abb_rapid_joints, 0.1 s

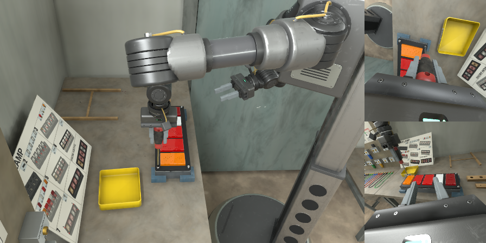R joints 29 30 -119 115 65 -18 17, 333 -16 200, 69 69 -20, 71 -71 0, 41. L joints 90 43 -124 111 -58 -12 -87, 437 314 198, 0 0 -100, 88 47 0, 32. Torso joints 941. Base. Camera 94 1015 967, 27 -70 -66, -91 -40 6
T_ROB_R: MoveAbsJ [28.5,29.6,-119.3,115.4,64.9,-17.8,17.5], vmax, fine, tool0;
T_ROB_R: g_MoveTo 40.6;
T_ROB_L: MoveAbsJ [90.2,42.5,-124.3,111.4,-57.8,-11.7,-86.8], vmax, fine, tool0;
T_ROB_L: g_MoveTo 31.6;
Set_torso [940.9];
Set_base [0.0,0.0,0.0];

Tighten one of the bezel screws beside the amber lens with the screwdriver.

T_ROB_R: MoveAbsJ [28.5,29.5,-119.3,114.8,64.7,-17.6,18.0], vmax, fine, tool0;
T_ROB_L: MoveAbsJ [88.8,42.7,-122.9,110.7,-58.5,-12.2,-113.5], vmax, fine, tool0;
T_ROB_L: g_MoveTo 0.0;
Set_torso [943.2];
